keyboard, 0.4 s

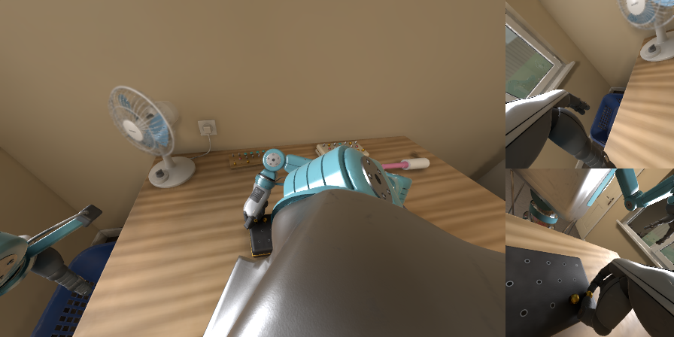R 6 515 304, -3 100 -5, -64 -6 -76, 3, tips 18 34 106, 19 58 108, 6 45 62. L -335 337 99, 0 100 0, 93 0 -38, 96, tips 15 12 123, 21 -106 124, 4 -106 125. Base. Head -68 42. Camera 562, 0 67 75, 100 0 0

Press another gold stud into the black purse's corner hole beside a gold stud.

R> r1 w1 x1 thumb 0 -5 2 index -1 5 3
